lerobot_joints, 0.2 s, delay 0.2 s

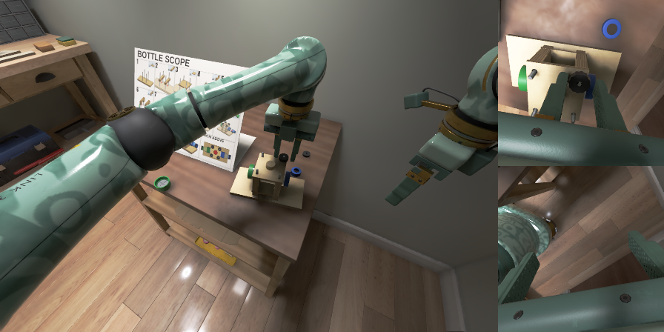R joints 127 67 -102 121 137 -111 51, 453 -298 925, 1 1 -100, 63 -78 0, 108. L joints 99 -7 -73 60 122 -129 -86, 565 -70 884, -1 0 -100, -29 -96 0, 31. Torso joints 190. Base. Head 3 48. Camera 215 4 1220, 67 3 -74, 5 -100 0
{"right_j1.pos": 127.3, "right_j2.pos": 66.6, "right_j3.pos": -102.2, "right_j4.pos": 121.3, "right_j5.pos": 137.4, "right_j6.pos": -111.2, "right_j7.pos": 51.4, "right_grip.pos": 98, "left_j1.pos": 99.0, "left_j2.pos": -7.4, "left_j3.pos": -72.8, "left_j4.pos": 60.2, "left_j5.pos": 121.6, "left_j6.pos": -128.6, "left_j7.pos": -85.8, "left_grip.pos": 29, "t1.pos": 189.7, "forward.pos": 0.0, "left.pos": 0.0, "turn_left.pos": 0.0, "pan.pos": 3.0, "tilt.pos": 47.7}

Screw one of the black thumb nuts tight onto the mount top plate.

{"right_j1.pos": 127.4, "right_j2.pos": 66.6, "right_j3.pos": -102.2, "right_j4.pos": 121.3, "right_j5.pos": 137.4, "right_j6.pos": -111.2, "right_j7.pos": 51.4, "right_grip.pos": 98, "left_j1.pos": 104.0, "left_j2.pos": -5.9, "left_j3.pos": -81.5, "left_j4.pos": 60.8, "left_j5.pos": 125.5, "left_j6.pos": -119.4, "left_j7.pos": -38.8, "left_grip.pos": 29, "t1.pos": 189.7, "forward.pos": 0.0, "left.pos": 0.0, "turn_left.pos": 0.0, "pan.pos": 3.0, "tilt.pos": 47.7}
